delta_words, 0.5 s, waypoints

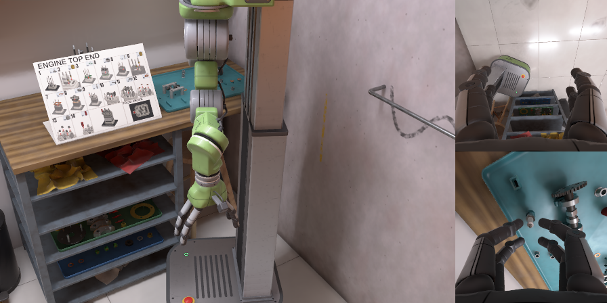R -88 921 2228, 0 100 0, 18 0 -98, 24, tips 18 -20 146, 18 20 147, -18 20 146, -18 -20 147. L -31 857 971, 0 100 0, -89 0 -46, 126, tips 18 74 147, 18 -74 147, -18 -74 147, -18 74 147. Base. Camera 1782, 1 54 84, 100 -2 0

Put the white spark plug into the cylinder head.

R right 0 tipaway 0 close 16t500508500i500491500m500493500r500510500 L right 0 B500500500
